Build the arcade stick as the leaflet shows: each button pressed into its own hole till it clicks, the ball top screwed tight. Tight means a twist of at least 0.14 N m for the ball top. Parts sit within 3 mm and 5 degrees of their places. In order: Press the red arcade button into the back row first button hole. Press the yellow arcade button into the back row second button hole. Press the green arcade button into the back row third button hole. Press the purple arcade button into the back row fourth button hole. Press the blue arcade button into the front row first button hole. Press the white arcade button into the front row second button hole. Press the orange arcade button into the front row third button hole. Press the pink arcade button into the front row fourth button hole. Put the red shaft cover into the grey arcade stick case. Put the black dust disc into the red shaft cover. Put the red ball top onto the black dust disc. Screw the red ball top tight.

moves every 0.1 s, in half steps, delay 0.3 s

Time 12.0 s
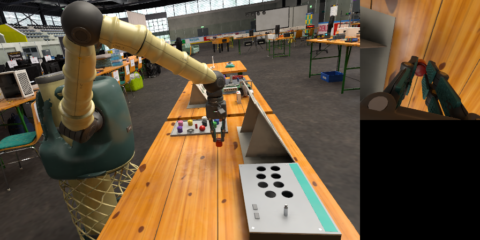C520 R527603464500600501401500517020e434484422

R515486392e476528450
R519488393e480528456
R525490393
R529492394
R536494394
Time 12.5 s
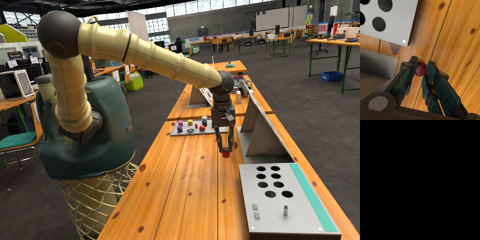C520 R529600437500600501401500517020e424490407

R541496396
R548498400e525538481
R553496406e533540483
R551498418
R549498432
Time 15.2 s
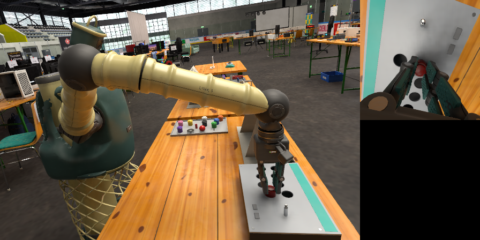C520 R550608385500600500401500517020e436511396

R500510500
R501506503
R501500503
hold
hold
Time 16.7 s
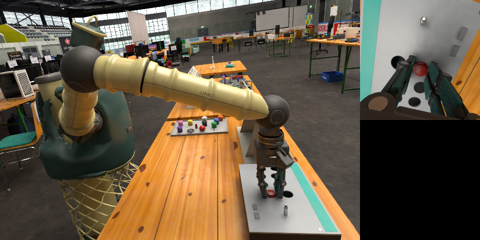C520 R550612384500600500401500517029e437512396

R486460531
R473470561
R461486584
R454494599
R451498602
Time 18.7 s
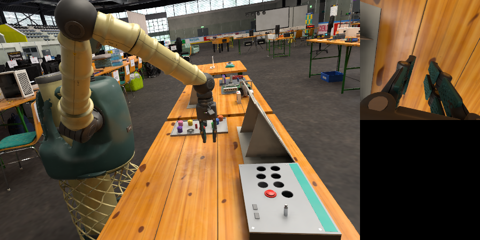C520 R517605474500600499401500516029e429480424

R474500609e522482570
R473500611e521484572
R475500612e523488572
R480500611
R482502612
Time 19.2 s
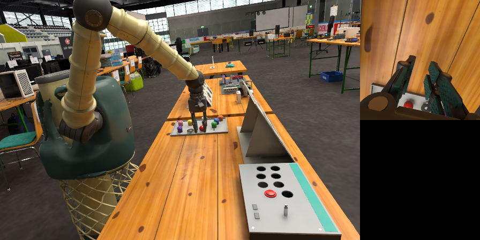C520 R510605504500600499401500516029e435473443

R481502614
R481500614
R483500614
R483500614
R483500614
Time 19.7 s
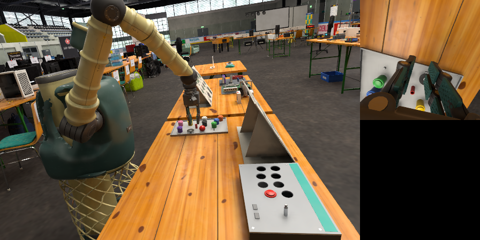C520 R505606534500600499401500516029e441470465

R483502606e518510571
R486504592
R490510570
R494516546
R497516524
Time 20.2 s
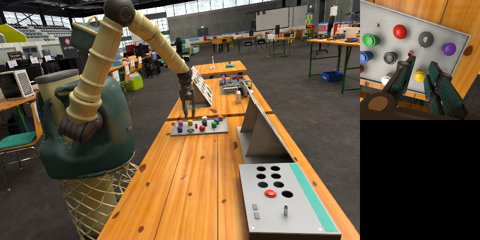C520 R501606561500600499401500516029e445470488

hold
hold
hold
hold
hold
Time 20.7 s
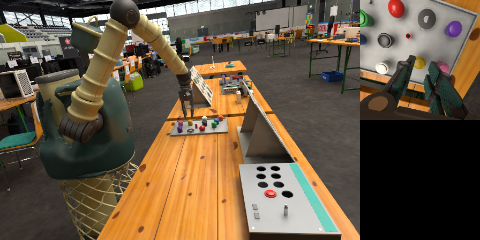C520 R499609572500600500401500516029e448473497

hold
R501500498
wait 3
R503526499
R503550497
R503548499
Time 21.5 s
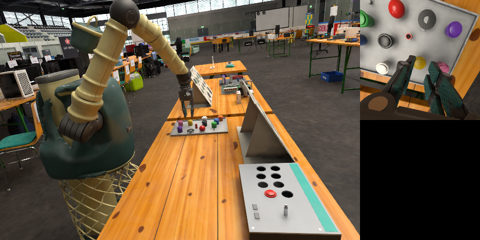C520 R499609572500600500401500516029e448473496

R500528500
hold
R498504499
hold
hold
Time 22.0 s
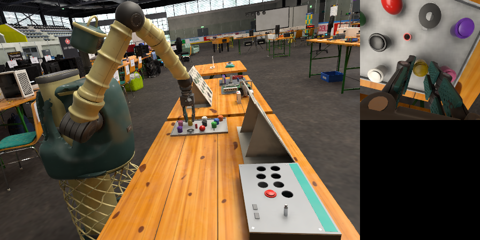C520 R500617571500600500401500516029e451476500

hold
R500504500500498500471
hold
hold
hold
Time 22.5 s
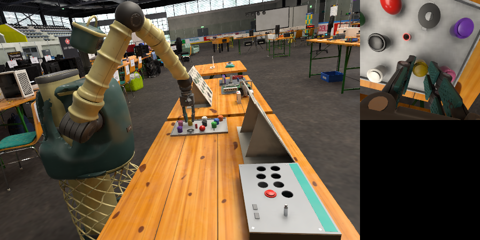C520 R500617571500600500401500516029e452476500

R500504500
R500500500
R501488496
R500472492
R501456477
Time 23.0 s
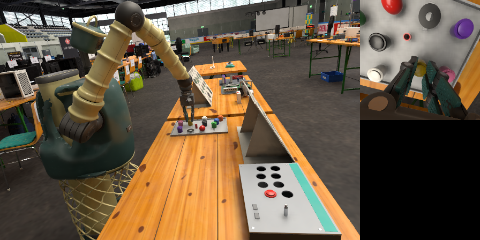C520 R500617571500600500401500515021e452476499

R504448453
R508454427
R512472407
R514488397
R515496393
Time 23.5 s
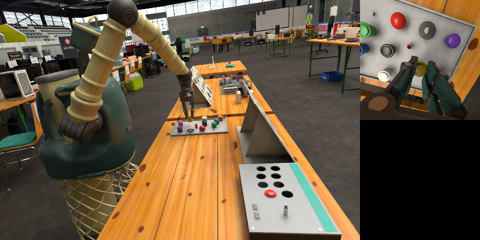C520 R500607564500600500401500515021e447472492

R515496393e483500419
R515494393e482504419
R517494392e479504420
R519494395e480506424
R520494395e479508426
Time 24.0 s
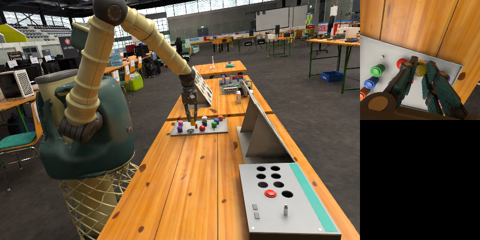C520 R504604536500600501401500515021e442470469

R521496393e477510428
R523496394e476514430
R523494394e475516431
R522494396e477516434
R526494397e478518436
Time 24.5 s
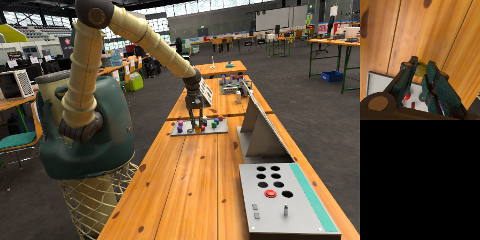C520 R508603507500600501401500515021e436472447

R529494396e479522439
R531494396e480524443
R531494396e481524446
R531494396e483524448
R534494398e486526452
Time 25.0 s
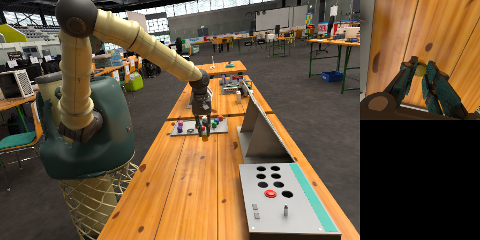C520 R514602478500600501401500515021e429477427

R536496398e489528455
R538496399e494528460
R540494399e497528463
R542494400e500530466
R544494401e503530470
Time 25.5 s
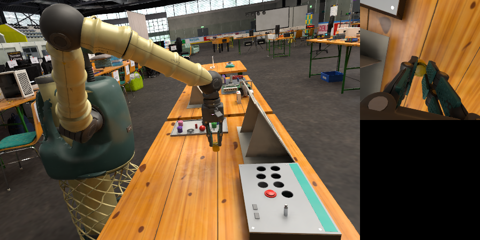C520 R523601450500600501401499515021e424485413

R546494401e508530473
R547494404498502499500e514530477
R550496407e521532481
R555494406e526534483
R554496414
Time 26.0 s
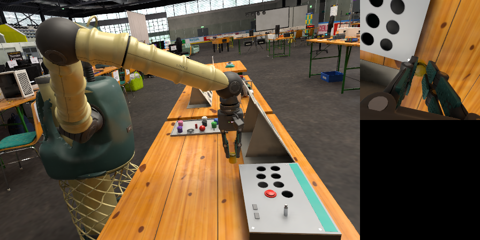C520 R533600423500600501401499515021e424494403

R549498425
R538504445
R526510464
R514510481
R506504495
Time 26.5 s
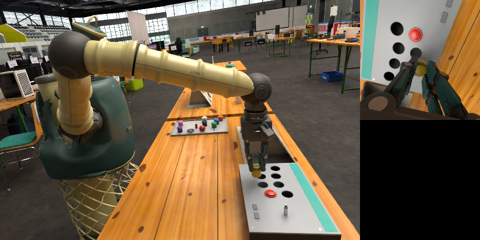C520 R545600401499600501401499516021e431503399

hold
hold
hold
R499510502
R499520504
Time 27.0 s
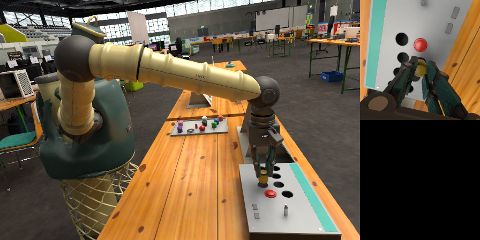C520 R549601395500600500401500516021e434506398

R499526502
R500524500
R500526500
R500528500
R502526501
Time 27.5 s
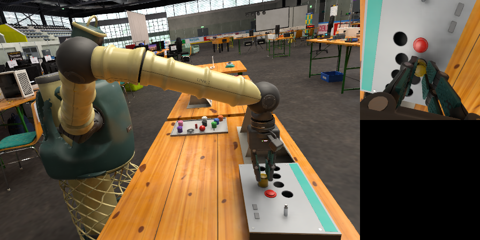C520 R549606396500600500401500516021e435507398

R501520503
R501512503
R502510501e498510493
R502504501
R502500501
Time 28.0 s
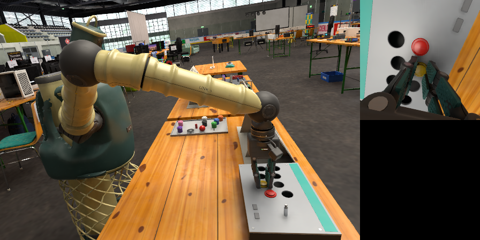C520 R548612396500600500401500516021e437509398

hold
hold
R499500502500500500500
hold
hold
hold
R499498502
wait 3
R499498502500500500514
R499498502500500500509
hold
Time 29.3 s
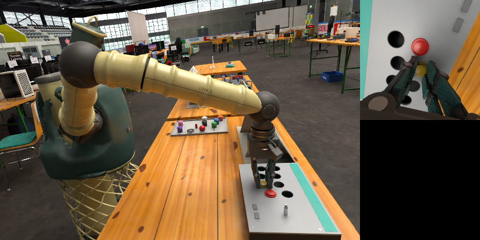C520 R548612396499600500401499516021e437509397

R500500500
R499496502
R496478505
R489462515
R471464539
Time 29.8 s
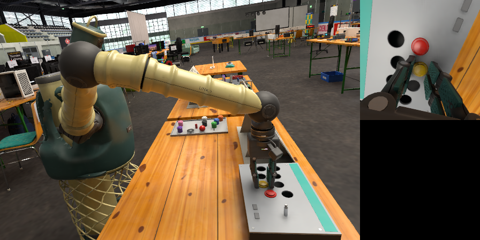C520 R548611396499600500401499516030e437509397

R455478561
R448490580
R446496592500500500500e467464511
R449500595e476468516
R454500599e485468522
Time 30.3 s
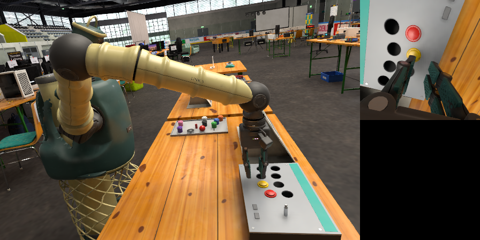C520 R543605403500600500401500516030e431503398

R462500601e495468530
R468500603e502468534
R473500605e511470539
R477502606e516472543
R481502607e521474546
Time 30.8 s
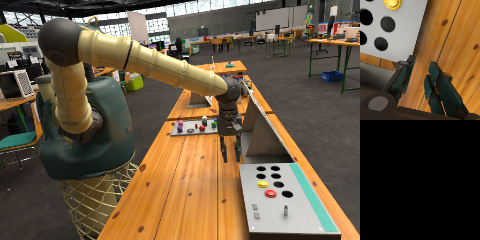C520 R531605429500600500401500516030e425493404

R485500608e524476550
R490500606e527478553
R493502609e532480558
R495502608e533482561
R498502606e533486561
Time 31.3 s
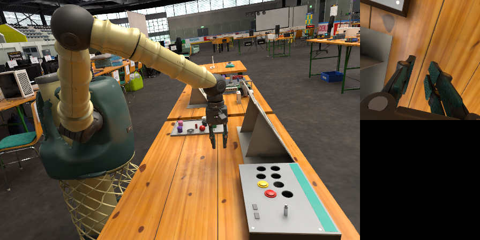C520 R525605455500600500401500516030e430485417

R502500608e536488564
R504500608e538490566
R506500607e536492566
R506502607e537496570
R509502605e537498570
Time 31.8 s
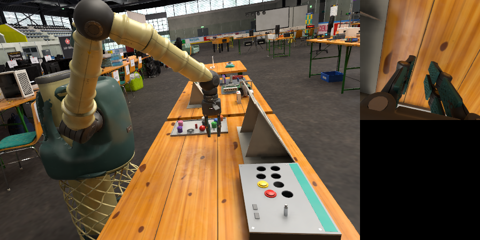C520 R525605487500600500401500516030e440480435

R512500607e536502572
R514500607e535504574
R514502609e535508574
R515502605e533510573
R516502602e530512572
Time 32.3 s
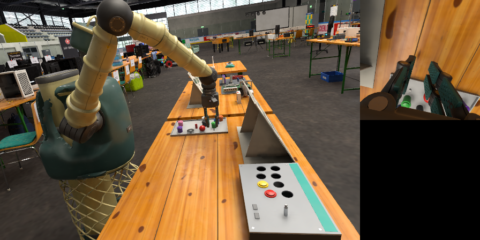C520 R527605515500600499401500516030e450479454

R515502591e528514565
R513506578e525514554
R509512551
R504518526
R501514511
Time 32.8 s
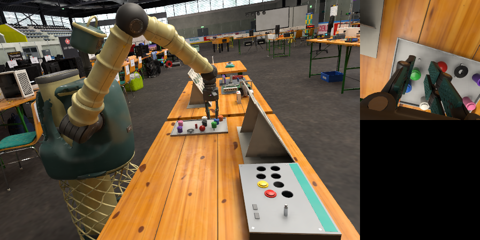C520 R532606543499600500401499516030e459482475

hold
hold
R500502500
R500524500
R501546498
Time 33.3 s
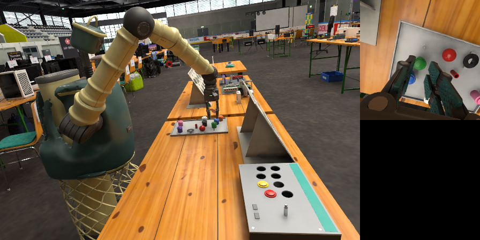C520 R533609551500600500401500516030e462484481

R501544498
R500528500
hold
R500502500
R500500500
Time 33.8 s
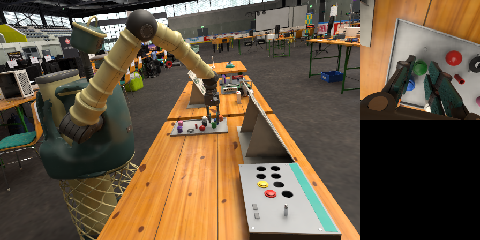C520 R533615550500600500401500516030e465487482

hold
hold
hold
R500500500500500500470
hold
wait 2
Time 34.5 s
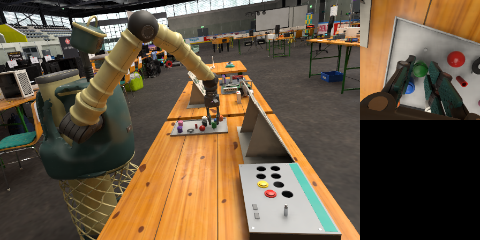C520 R533618550500600500401500516030e465487483

hold
hold
R500492500
R500474500
R496454486
R493442462
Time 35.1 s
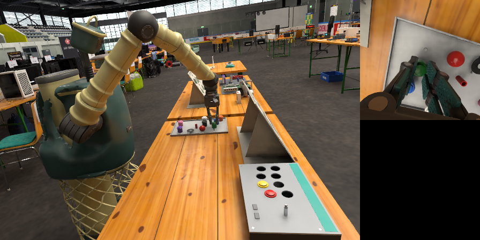C520 R533617550500600500401500516021e465487482

R490450432
R488470406e466482420
R486488391e466488414
R485494388e465490418
R485494388e463492419
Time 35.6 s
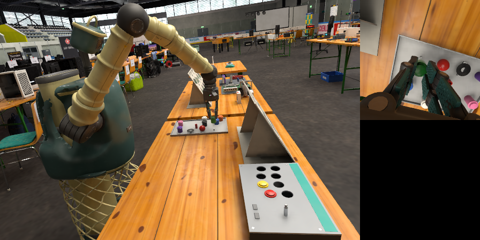C520 R532606543500600500401500516021e459481475

R485494388e462494421
R487494387e462498421
R492494386e461502423
R494494387e460506427
R493494389e458508428
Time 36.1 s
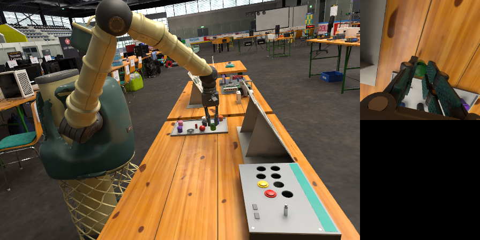C520 R527604513500600501401500516021e448479451

R496494387e460510429
R500494387e461512431
R502494387e462516435
R504494388e463520438
R510492390e466522441
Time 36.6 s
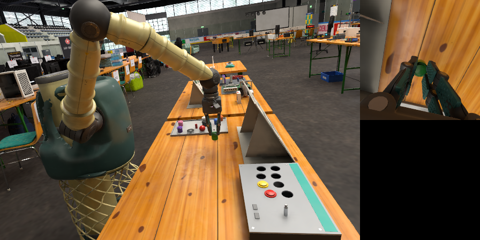C520 R525603479500600501401500516021e437481430

R515492387e471522445
R518494388e476524450
R524494390e482526457
R532494393e493530462
R541492396e502532467
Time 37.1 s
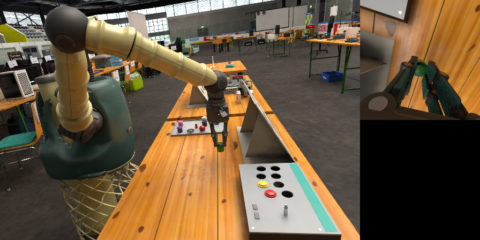C520 R526601448500600501401499516021e427487412

R552494401e516532476
R563494407e528534486
R570494419e539532496
R569496440e545530504
R561500460
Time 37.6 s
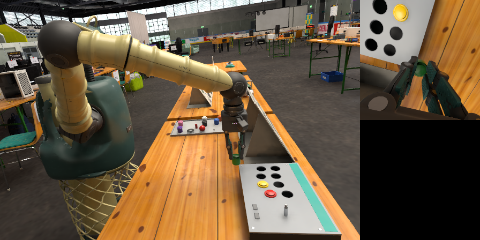C520 R536600420499600501401499516021e426496402

R542512480
R523514493
hold
hold
R499498502
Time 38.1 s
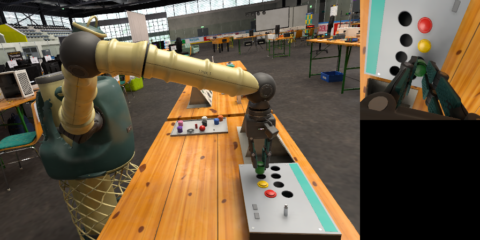C520 R550601406499600500401499516021e436504402

hold
R500504500
R499512502
R497520501
R499524502
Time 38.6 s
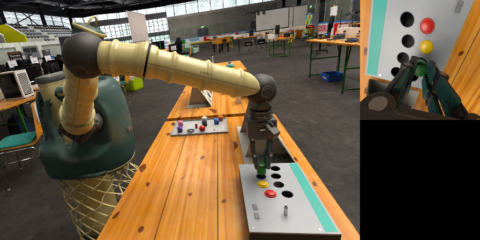C520 R551602406500600500401500516021e437504402

R499524502
R499526502
R500528500
R500522500
R501516503
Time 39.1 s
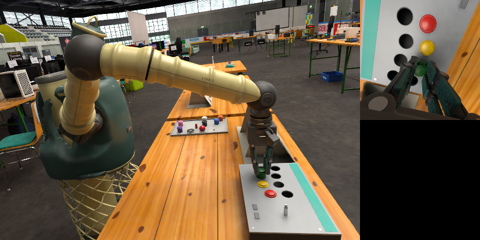C520 R551607406499600500401499516021e439506402

R501510503
R502506501
R500502500
R500498500
hold
